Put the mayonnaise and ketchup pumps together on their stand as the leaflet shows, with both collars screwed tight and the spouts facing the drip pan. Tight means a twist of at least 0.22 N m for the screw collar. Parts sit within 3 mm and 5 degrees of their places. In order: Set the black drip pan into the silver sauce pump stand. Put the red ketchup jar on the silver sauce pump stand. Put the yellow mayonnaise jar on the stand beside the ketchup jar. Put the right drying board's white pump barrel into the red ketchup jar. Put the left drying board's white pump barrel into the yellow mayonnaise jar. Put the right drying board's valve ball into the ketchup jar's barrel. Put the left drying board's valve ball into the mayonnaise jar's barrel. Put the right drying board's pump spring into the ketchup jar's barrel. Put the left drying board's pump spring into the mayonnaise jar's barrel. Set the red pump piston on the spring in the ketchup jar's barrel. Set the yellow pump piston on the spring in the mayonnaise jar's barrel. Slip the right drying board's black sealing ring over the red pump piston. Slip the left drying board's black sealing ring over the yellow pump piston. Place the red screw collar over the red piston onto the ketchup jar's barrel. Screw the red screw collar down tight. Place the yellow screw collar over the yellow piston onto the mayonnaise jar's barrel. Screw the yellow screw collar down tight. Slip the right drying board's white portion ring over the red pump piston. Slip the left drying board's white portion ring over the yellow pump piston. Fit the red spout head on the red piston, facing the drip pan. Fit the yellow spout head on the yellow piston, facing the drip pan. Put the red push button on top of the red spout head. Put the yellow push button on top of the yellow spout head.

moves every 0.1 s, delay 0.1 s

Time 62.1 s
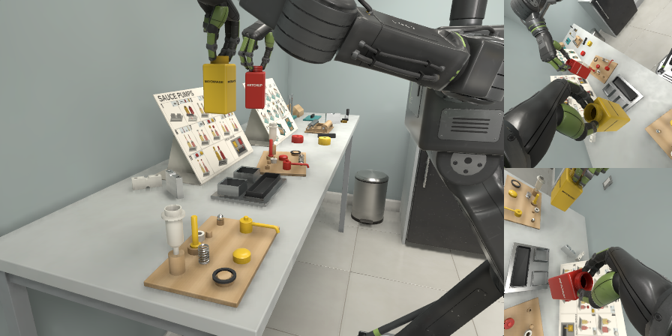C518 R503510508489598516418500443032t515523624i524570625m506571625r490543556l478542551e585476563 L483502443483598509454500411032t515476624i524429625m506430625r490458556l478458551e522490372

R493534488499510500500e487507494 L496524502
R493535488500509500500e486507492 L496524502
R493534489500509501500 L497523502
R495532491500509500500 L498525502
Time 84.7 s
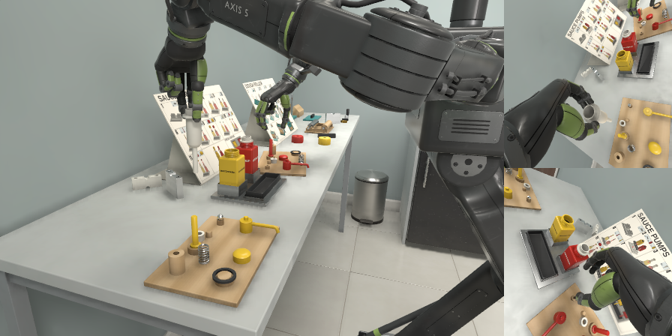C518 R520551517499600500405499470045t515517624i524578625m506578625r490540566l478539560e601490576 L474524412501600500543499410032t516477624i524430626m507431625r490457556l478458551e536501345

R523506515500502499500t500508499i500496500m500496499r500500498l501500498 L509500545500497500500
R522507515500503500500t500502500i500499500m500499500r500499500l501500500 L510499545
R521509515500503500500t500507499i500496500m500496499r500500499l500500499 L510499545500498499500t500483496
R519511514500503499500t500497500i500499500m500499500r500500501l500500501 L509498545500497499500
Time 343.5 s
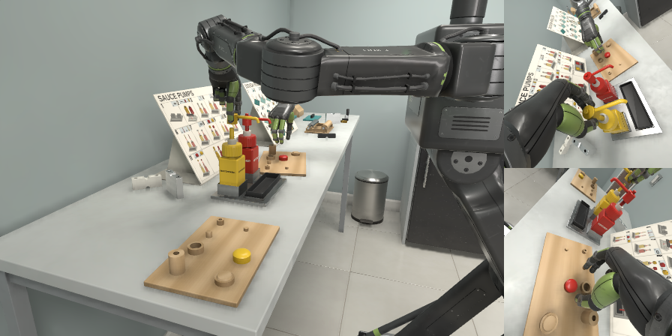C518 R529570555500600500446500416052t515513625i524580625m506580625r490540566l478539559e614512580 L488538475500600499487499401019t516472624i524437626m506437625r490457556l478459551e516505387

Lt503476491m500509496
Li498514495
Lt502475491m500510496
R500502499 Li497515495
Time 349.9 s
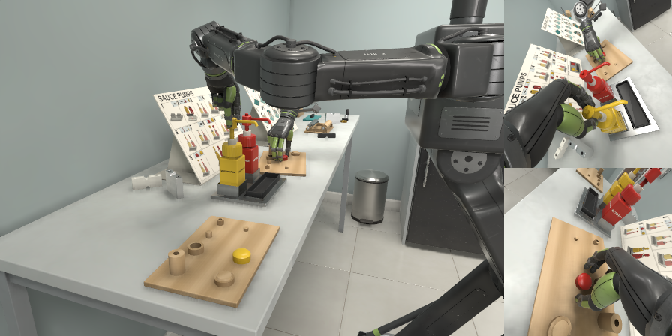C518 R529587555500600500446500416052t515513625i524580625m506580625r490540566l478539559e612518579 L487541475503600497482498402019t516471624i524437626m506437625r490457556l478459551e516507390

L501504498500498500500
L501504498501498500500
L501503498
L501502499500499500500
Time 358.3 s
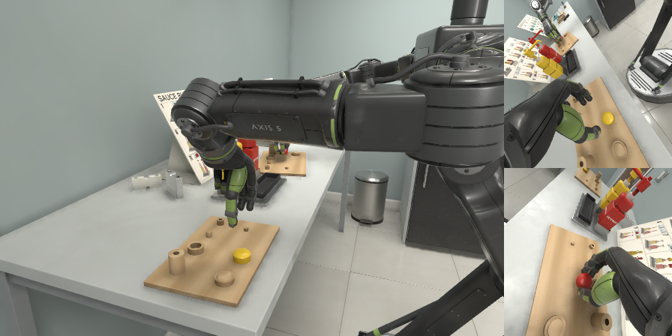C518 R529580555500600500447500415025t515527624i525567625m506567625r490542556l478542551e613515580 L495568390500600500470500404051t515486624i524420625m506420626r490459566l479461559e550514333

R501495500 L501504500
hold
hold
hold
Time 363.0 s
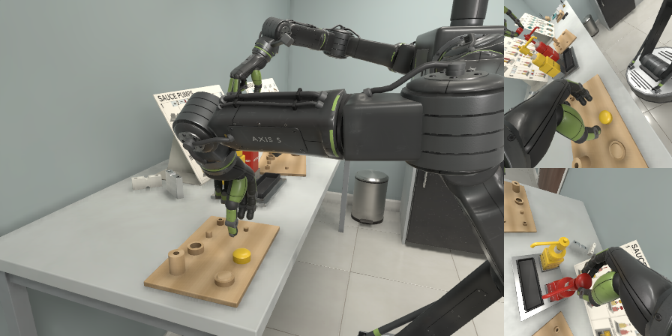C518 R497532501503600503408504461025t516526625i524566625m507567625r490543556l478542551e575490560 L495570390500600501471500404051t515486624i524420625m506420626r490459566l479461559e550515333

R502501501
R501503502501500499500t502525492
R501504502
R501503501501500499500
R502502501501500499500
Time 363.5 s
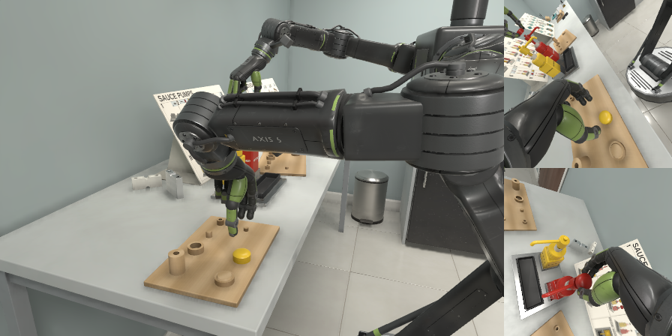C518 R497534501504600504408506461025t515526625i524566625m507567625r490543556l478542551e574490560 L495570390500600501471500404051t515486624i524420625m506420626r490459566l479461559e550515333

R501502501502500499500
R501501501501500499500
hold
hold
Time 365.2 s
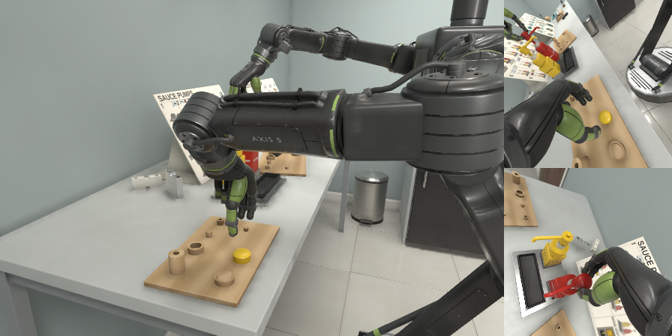C518 R497537501506600506408508461025t515526625i524566625m507567625r490543556l478542551e573491559 L495570390500600501471500404051t515486624i524420625m506420626r490459566l479461559e550515333

R501501500
R501502500t501525492i498488497
R501503501
R501504501
R502504501
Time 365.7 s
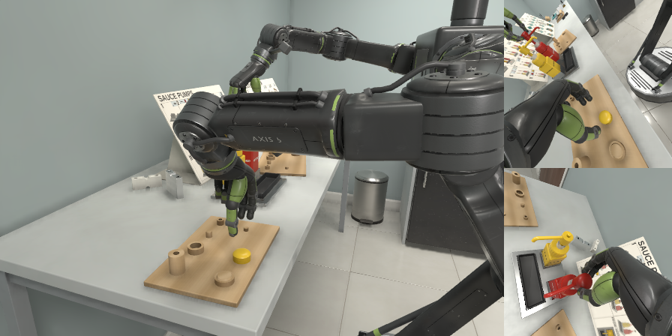C518 R497538501506600506408508461025t515526625i524566625m507567625r490543556l478542551e573491559 L495570390500600501471500404051t515486624i524420625m506420626r490459566l479461559e550515333

R502505501 L501499501
hold
R502506501
hold
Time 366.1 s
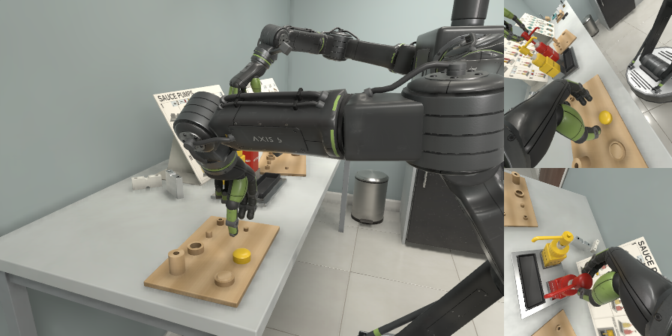C518 R497538501506600505408507461025t515526625i523566625m507567625r490543556l478542551e573492559 L495570390500600501471500404051t515486624i524420625m506420626r490459566l479461559e549515333

hold
R502506502
R502505502
R502503502
R502501502
R501500502
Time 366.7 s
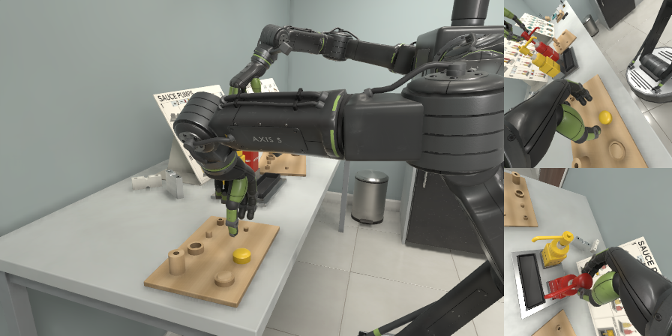C518 R497538501506600505408507461025t515526625i523566625m507567625r490543556l478542551e573492559 L495570390500600501471500404051t515486624i524420625m506420626r490459566l479461559e549515333

R501499501
R502497501
R502496501
R502495501
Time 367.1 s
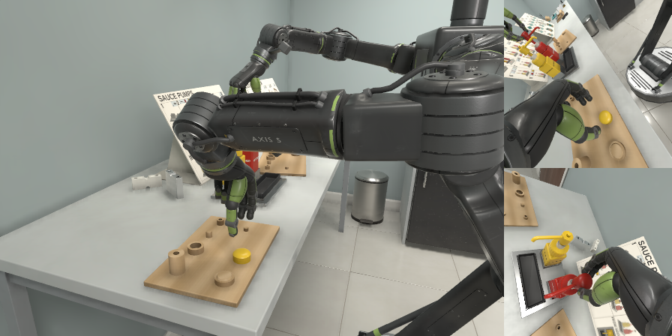C518 R497538501506600506408508461025t514526625i524566625m507567625r490543556l478542551e573491559 L495570390500600501471500404051t515486624i524420625m506420626r490459566l479461559e550515333

hold
R502497500
hold
hold
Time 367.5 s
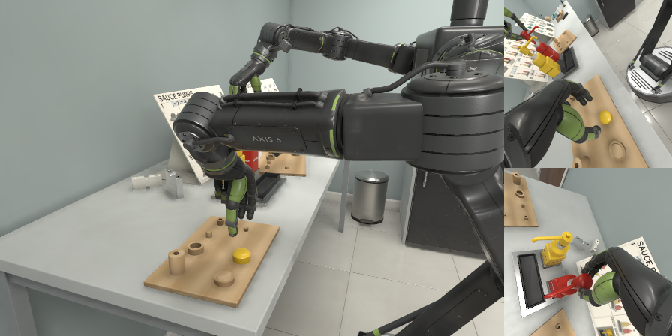C518 R497537501506600506408508461025t514526625i524566625m507567625r490543556l478542551e573491559 L495570390500600501471500404051t515486624i524420625m506420626r490459566l479461559e550515333

R501499501
hold
R501500501
R502501501
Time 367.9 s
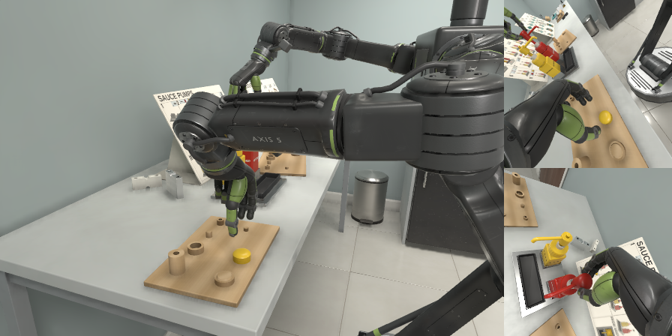C518 R497537501506600506408508461025t514526625i524566625m507567625r490543556l478542551e573491559 L495570390500600501471500404051t515486624i524420625m506420626r490459566l479461559e550515333

R502502501
R501502501
R501501500
R501501500
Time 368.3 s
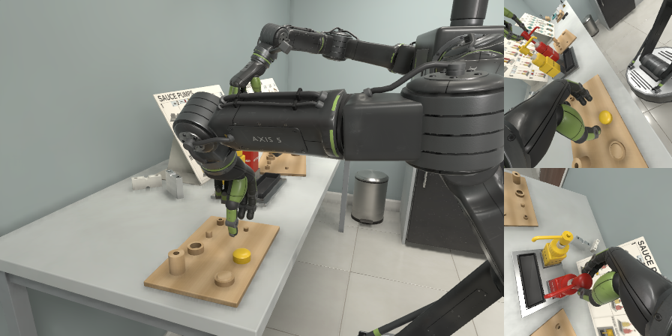C518 R497538501506600506408508461025t514526625i524566625m507567625r490543556l478542551e573492559 L495570390500600501471500404051t515486624i524420625m506420626r490459566l479461559e550515333

hold
R502500501
hold
hold
hold
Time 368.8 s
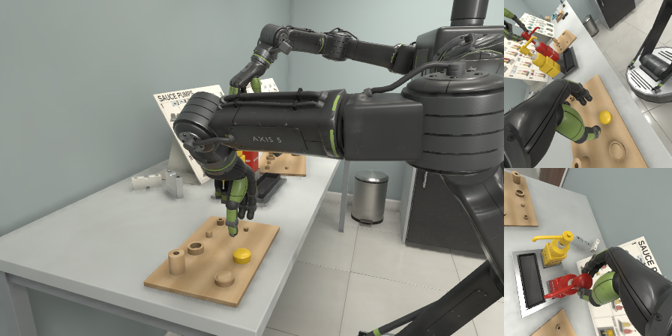C518 R497538501506600506408508461025t514526625i524566625m507567625r490543556l478542551e573492559 L495570390500600501471500404051t515486624i524420625m506420626r490459566l479461559e550515333

Rt502520494i499491498m500492498
Rt502516495i499493498m500494498
Rt502514497i499494499m500495499
Rt502512497i499495499
Rt501510498m500496499
Rt501509498i499496499l500499500 L502500501
R502500501500501500500t501508498m500497499r500500501l501499501 L502504501
R502500501500502500500r500499502l501499502 L502510501
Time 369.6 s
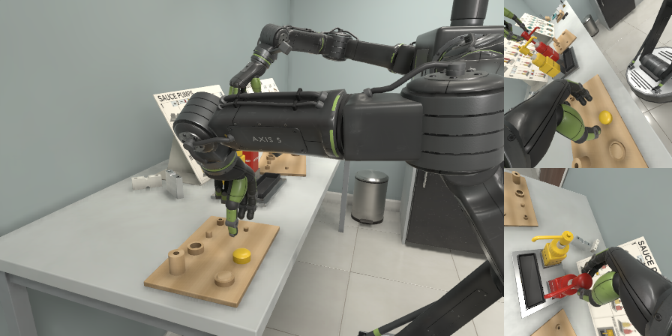C518 R497538501506600506408508461027t515526625i524567626m507567625r490543556l478542551e573492559 L495571390500600501471500404051t515486624i524420625m506420626r490459566l479461559e550515333

Rt501508498i500497499 L502517502
Rr500499502l500499502 L503521502
L503519501
Rt501505499i499498500m500498500 L503516500
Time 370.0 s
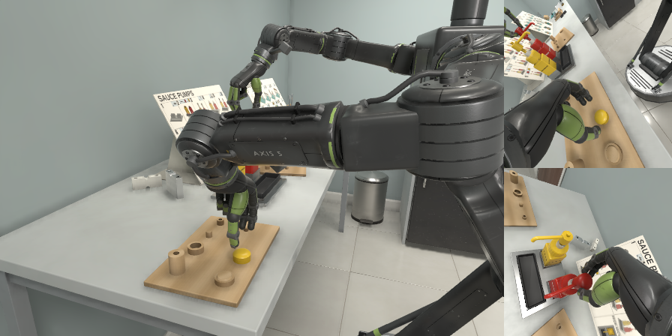C518 R497538501506600506408508463027t515525624i524567625m507567625r490542559l479541553e573492559 L496579391500600501471501404051t515486624i524420625m506420626r490459566l479461559e549517334

Rt500502500i500499500m500499500l500501500 L502513500
Rt500499500i500501500m500501500r500500499l500501499 L501512501
Rt500498500i500502500m500502500 L501510501
Rt500500499i500501500m500501500 L501508501
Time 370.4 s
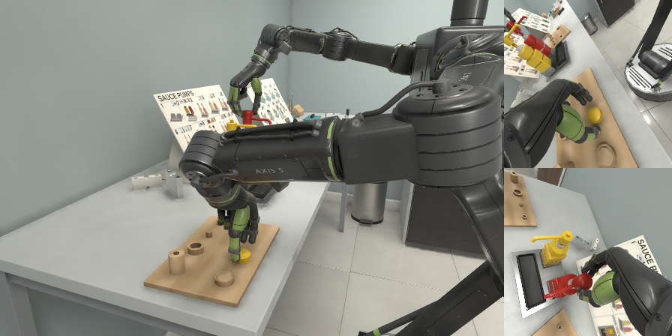C518 R497538501506600506408508463029t515524625i524568626m507568626r490542559l478541553e573492559 L496585391500600501471500404051t515486624i524420625m506420626r490459566l479461559e549519334

Rt500498500i500502500m500502500 L501504501
Rt500491500i500509500m500509500r500500501l501500501
Rt500489500i500511500m500511500r500500502l500500502
Rt500492500l501498505
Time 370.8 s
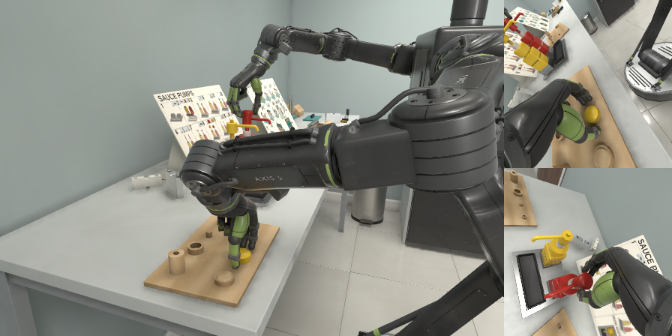C518 R497538501506600506408508463040t515519625i524574626m507574626r490542559l478541553e573492559 L496587391500600501471500404051t515486624i524420625m506420626r490459566l479461559e549520335

Rr500497504
Rr500498504l500500503
Rl500500502
Rr500500502
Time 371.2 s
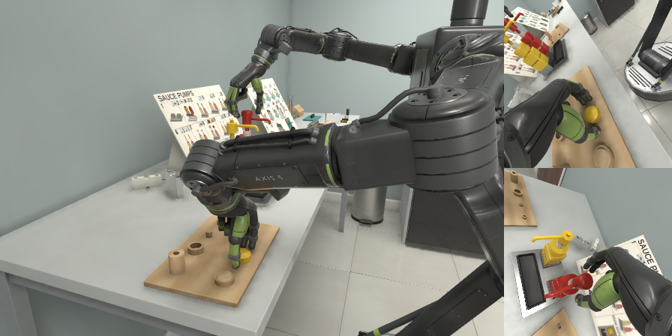C518 R497538501506600506408508463052t515513624i524580626m507580626r490539563l479540558e573492559 L496587391500600501471500404051t515486624i524420625m506420626r490459566l479461559e549520335

Rr500500502
Rl500499501
Rr500501501
hold
Lt500499500m500501499
L502499500t500493500i500503500m500503499
L502499499t500495500i500504500m500505500
Lt500488500i500512500m500511500
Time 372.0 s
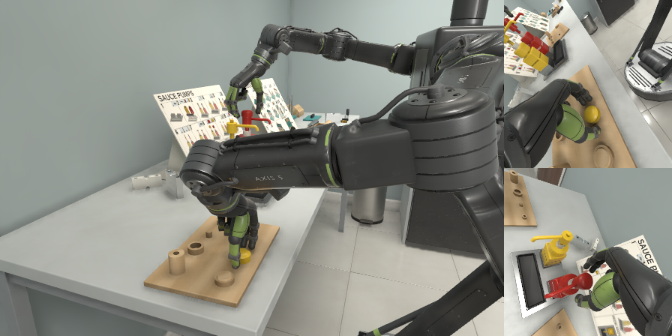C518 R497538501506600506408508463052t515513624i524580626m507580626r490540566l478539559e573492559 L496587391500600500471500404046t515483624i524421625m506422625r490459566l479461559e549520334

L501499500t500489500i500511500m500511500
Lt500490500i500511500m500512500
Lt500496500i500511500m500506500
Lt500496499i499501500m500502499
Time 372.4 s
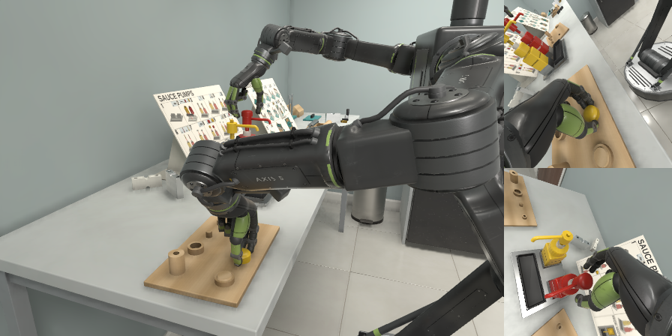C518 R497538501506600506408508463052t515513624i524580626m507580626r490540566l478539559e573492559 L496587390500600501471501404029t515475625i524432625m506431626r490459566l479461559e549520334

Lt501486496i499502498m500504497r500500498l500499498
Lt502477493i498505497m500507496r500500497l500500497
Lt502478493i499508497m500509496l501500497
Li499511498m500512496r500500497l501500497
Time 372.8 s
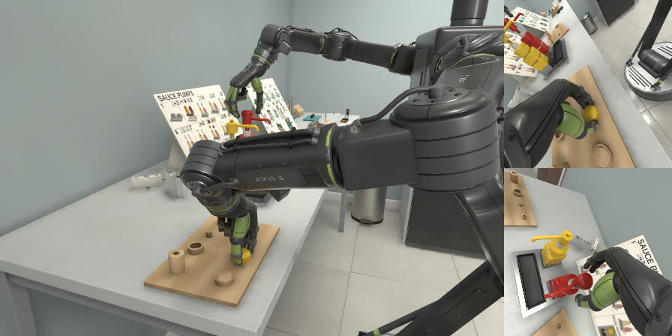C518 R497538501506600506408508463052t515513624i524580626m507580626r490540566l478539559e573492559 L496587390500600501471500404027t515473624i524432625m506431625r490459563l479461557e549520334

Lr500500497
Ll500500498
Li498510497r500500497l500500498
R501498500
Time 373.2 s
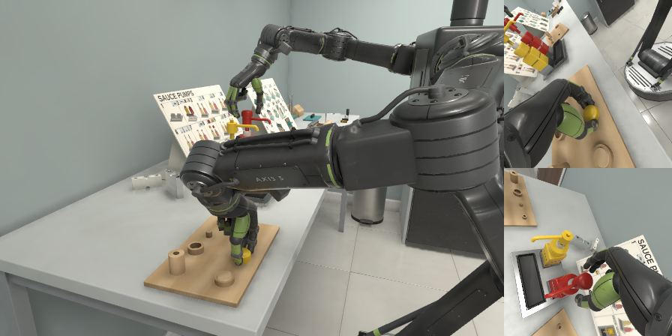C518 R497538501506600506408508463052t515513624i524580626m507580626r490540566l478539559e573492559 L496587390500600501471500404026t515473624i524433625m507431625r491460560l479461554e549520334

R501493500 L501496500r500499497l500499498
R501486500e500491497 L502494500
R502478501e500487497 L502493501e498495500
R503475502t500497500i500504500m500503500 L502492501t502479494r499499498l500499499
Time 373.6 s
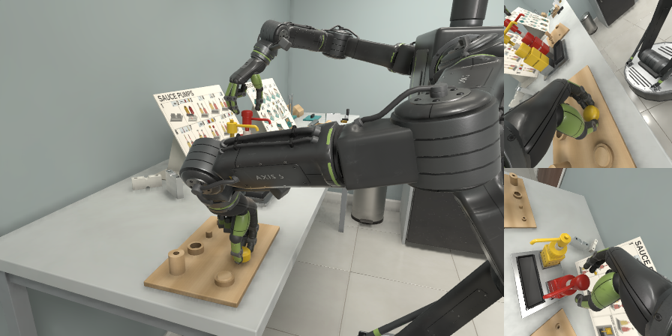C518 R497533501506600506408508463052t515513624i524580626m507580626r490540566l478539559e574488559 L496586390500600500471500404026t515474624i524433625m507432625r491459557l479460552e549519334

R510479510499496501500 L501491501
R519489521498492502500t500495500i500505500m500505500 L501492500
R528494532496488503500t500493500i500506500m500506500 L501487501
R534498537496486503500 L501483502
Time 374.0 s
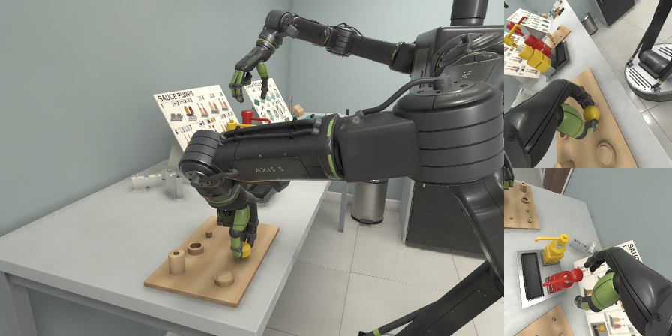C518 R504527509503600503412504453062t515508624i524586626m507586626r490540566l478539559e582490566 L496582390500600501471501404026t515474624i524433625m507432625r490458556l478459551e549517334

R534500536496487502500t500494500i500506500m500506500 L500481503500499500500
R532502532497488501500t500495500i499505500m499505500e537511521 L499480504500497500500
R531505527499489501500 L498477510500494500500
R530506525500490500500t500496500i500503500m500504500 L497473516500492500500
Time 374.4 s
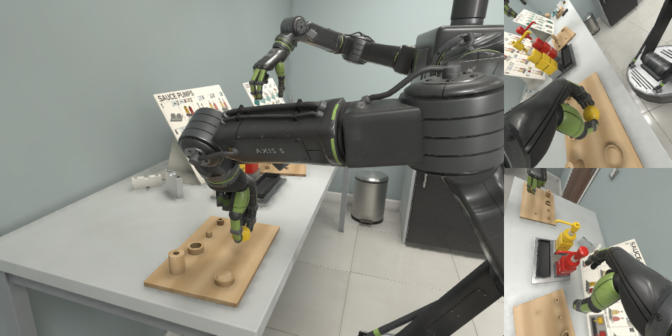C518 R517528522499600500422499438075t515502625i523592626m506592626r490540566l478539559e599495576 L495573393500600501475500403026t515474624i524433625m507432625r490458556l478459551e550515333

R530506524500490499500 L497469519500490500500
R530506524500490499500t500497500i500503500m500503500 L497466520500489500500
R530506524500491500500 L497466520500489500500
R528506523500492500500 L497466521500489500500
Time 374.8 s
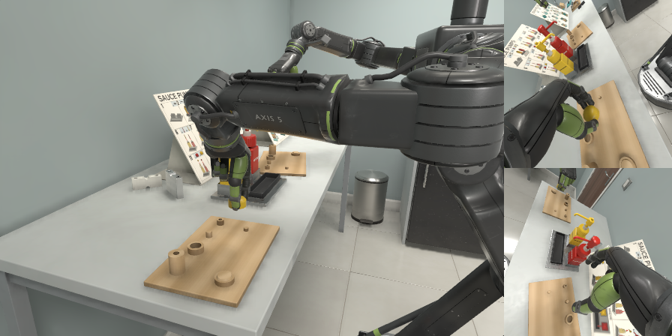C518 R530531533499600500432499427082t514498624i524595626m506595626r490540566l478539559e612500580 L494560401500600500490500400026t515474624i524433625m507432625r490458556l478459551e548513334

R522504518500494499500 L497465521500489500500
R515503511500496499500 L496465521500489500500
R507501505 L496468523500489500500
R502500501500499500500 L497470525500488500500
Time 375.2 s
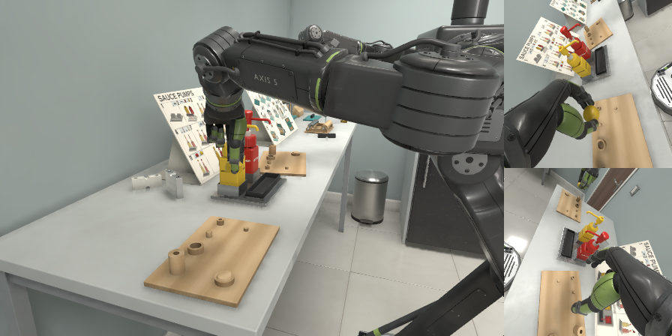C518 R536533538500600500437500423083t514498624i523596626m506595626r490540566l478539559e619501581 L492545410500600500507500400026t515474624i524433625m507432625r490458556l478459551e544510337

L497474528500488500500e486491511
R501499500e500498500 L497476531500489500500
L498480534500490500500
L498484535500491501500
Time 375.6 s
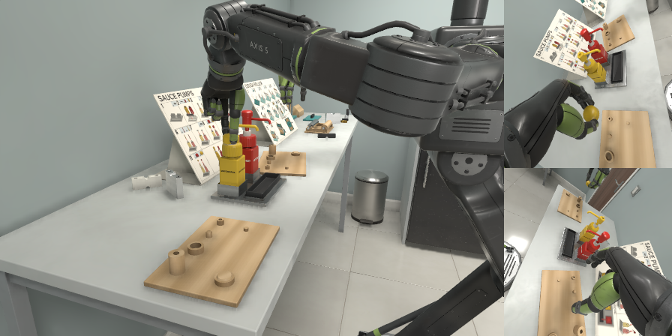C518 R536533538500600500437500422083t514498624i523596626m506595626r490540566l478539559e619501581 L490535424500600500523500403026t515474624i524434625m507432625r490458556l478459551e538506343

L499491536500491500500
L499492537500491500500
L499495538500491500500
L499495538499492500500
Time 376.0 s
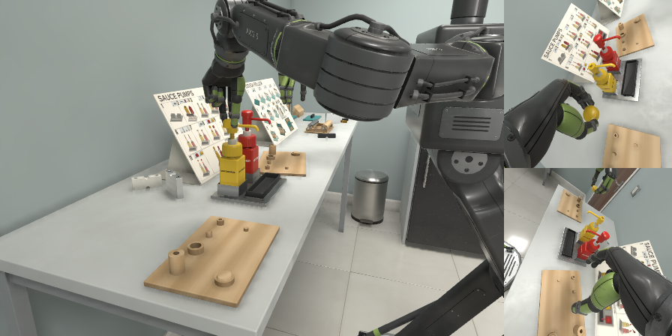C518 R536533538500600500437500422083t514498624i523596626m506595626r490540566l478539559e619501581 L489532440501600499536499407026t515474624i524434625m507432625r490458556l478459551e529504353

L498496538499492500500
L498495539500492501500
L498494538500491501500
L499494536500492500500
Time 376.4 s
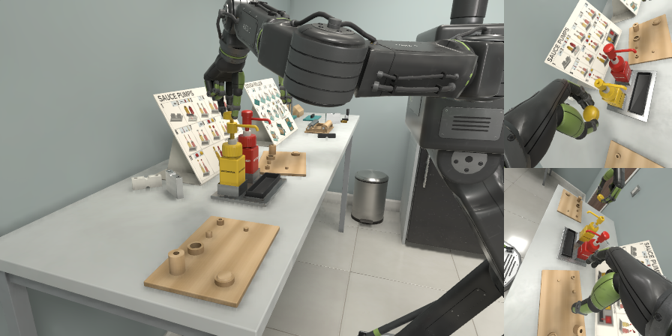C518 R536533538500600500437500422083t514498624i523596626m506595626r490540566l478539559e619501581 L488531457501600498547498412026t515474624i524434625m507432625r490458556l478459551e522502367

L500497532500493500500
L500500528500495500500
L500502523500497501500
L500504519
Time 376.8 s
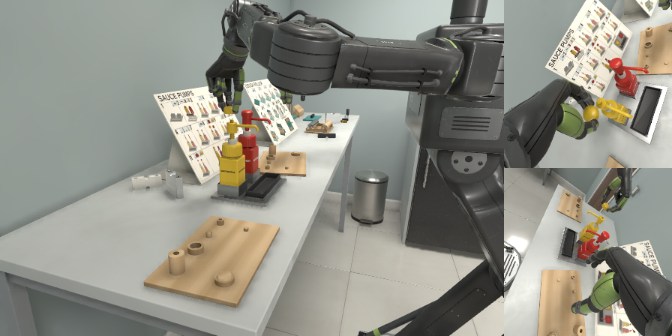C518 R536533539500600500437500422083t514498624i523596626m506595626r490540566l478539559e619501581 L487531470501600498554497416026t515474624i524434625m507432625r490458556l478459551e518500378

L501504516
L502504512e498498511
L502502506
hold
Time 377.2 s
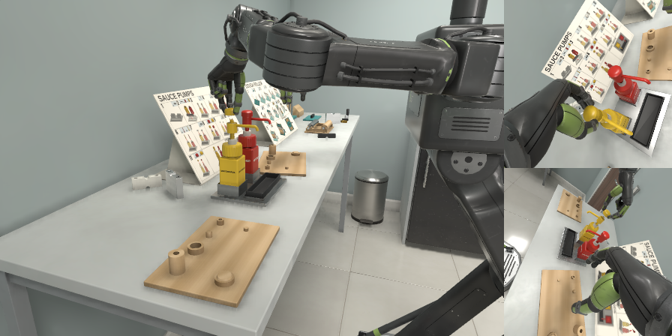C518 R536533539500600499437500422083t514498624i523596626m506595626r490540566l478539559e619501581 L488533475501600497554497416026t515474624i524434625m507432625r490458556l478459551e517500383

hold
hold
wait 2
R501499498 L500499498
R501499497
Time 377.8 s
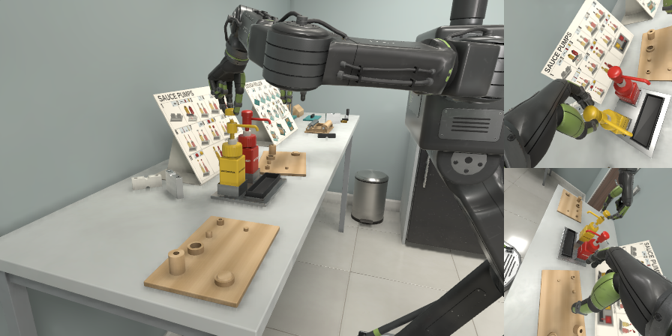C518 R536533538500600499437500422083t514498624i523596626m506595626r490540566l478539559e619501581 L488533475501600498554498416026t515474624i524434625m507432625r490458556l478459551e517500383

hold
L501499498
hold
hold
L501501499
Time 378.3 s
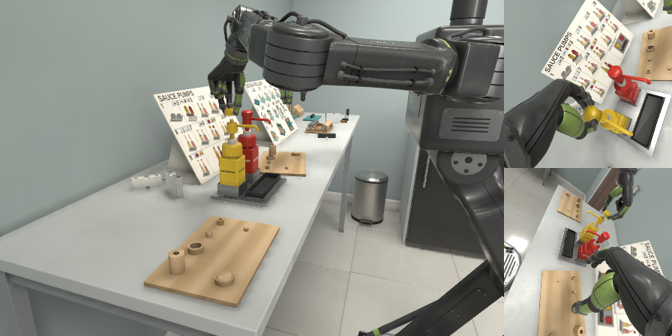C518 R536533538500600499437500422083t514498624i523596626m506595626r490540566l478539559e619501581 L487533475501600498554498416026t515474624i524434625m507432625r490458556l478459551e517500383

L502502498501500500500
L502502498502500500500
L502501498502500500500
L502502497502500500500
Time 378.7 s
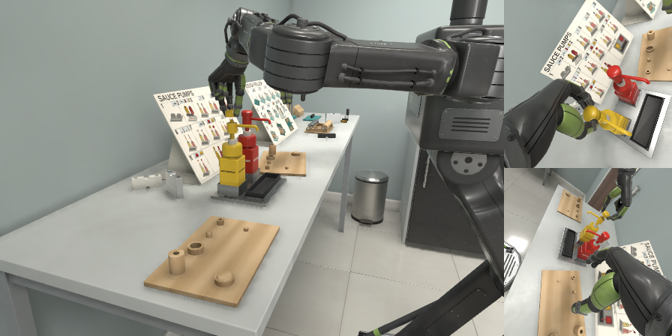C518 R536533538500600499437500422083t514498624i523596626m506595626r490540566l478539559e619501581 L488534475501600500554499416026t515474624i524434625m507432625r490458556l478459551e517501382

L502503498
L502502498501500501500
hold
hold
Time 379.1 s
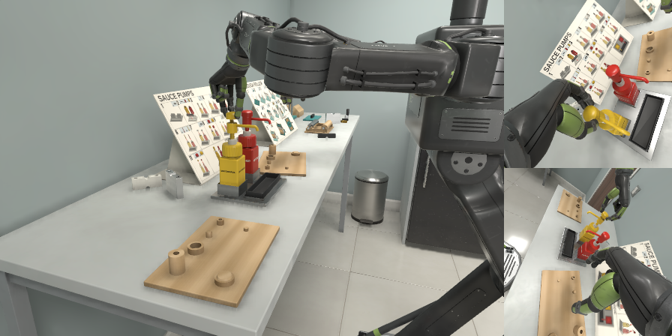C518 R536533538500600499437500422083t514498624i523596626m506595626r490540566l478539559e619501581 L488535475500600501554501416026t515474624i524434625m507432625r490458556l478459551e518502380

hold
L500499499
L499500500
hold
hold
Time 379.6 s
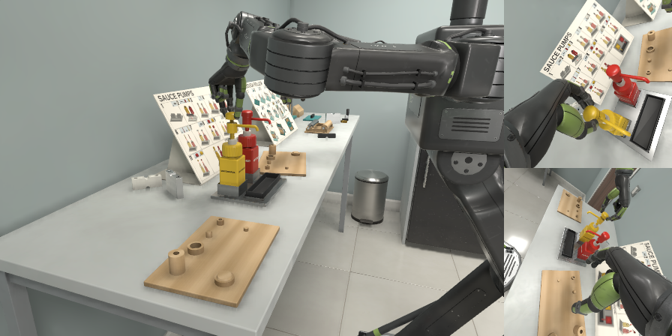C518 R536533538500600499437500422083t514498624i523596626m506595626r490540566l478539559e619501581 L488535475500600501554501416026t515474624i524434625m507432625r490458556l478459551e518502381

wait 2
L501500499t501479494m499511496r500499500l500499499
L501502499
L501502499
L501502498
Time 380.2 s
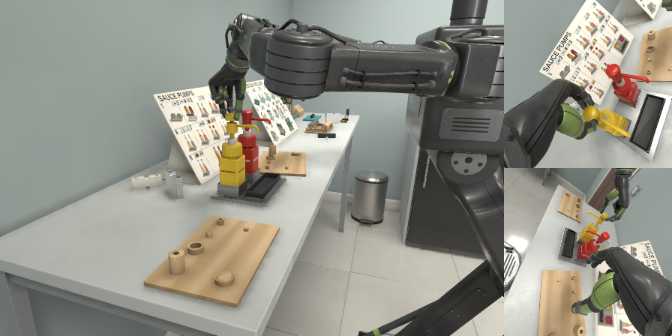C518 R536533538500600499437500422083t514498624i523596626m506595626r490540566l478539559e619501581 L488536475500600501554501416026t515474624i524434625m506432625r490457556l478458551e518503381

L501501498
L501501499
L501501499
L501502499
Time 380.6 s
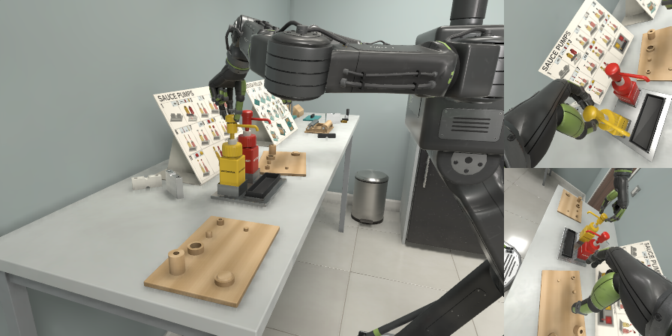C518 R536533538500600499437500422083t514498624i523596626m506595626r490540566l478539559e619501581 L488537475500600501554501416026t515474624i524434625m506432625r490457556l478458551e518503381

hold
L500500499
hold
hold
hold
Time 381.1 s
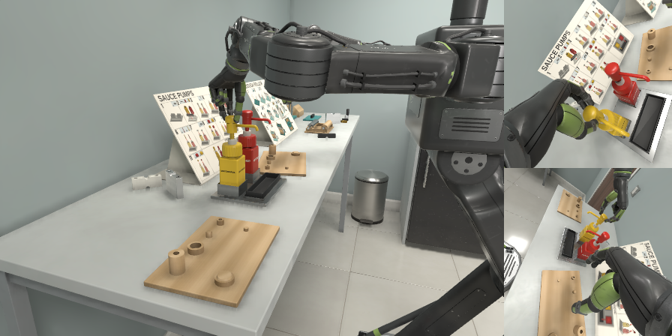C518 R536533538500600499437500422083t514498624i523596626m506595626r490540566l478539559e619501581 L488538475500600501554501416026t515474624i524434625m506432625r490457556l478458551e517504381

L501501498
L501502498
L501503499
L501503499
L501504499
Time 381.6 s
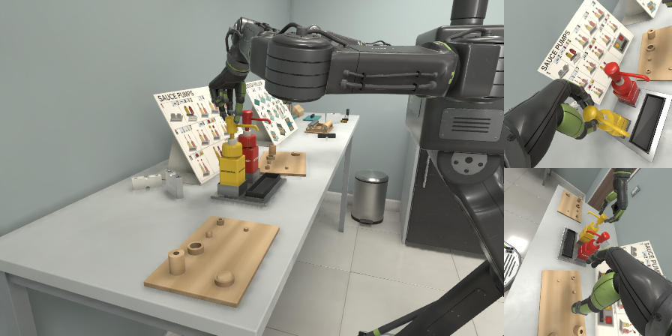C518 R536533538500600499437500422083t514498624i523596626m506595626r490540566l478539559e619501581 L488538475500600501554501416026t515474624i524434625m506432625r490457556l478458551e518504381

hold
L500505498
L500506498500500499500
hold
L501505498
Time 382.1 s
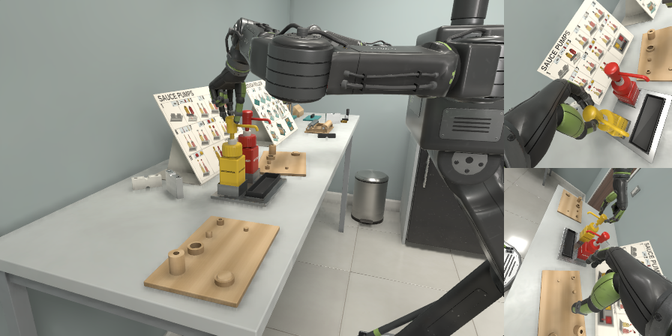C518 R537533538500600499437500422083t514498624i523596626m506595626r490540566l478539559e619501581 L488538476500600502554501416026t515474624i524434625m506432625r490457556l478458551e517504381

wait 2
L501503498
L501501498
L500499498
L501498498
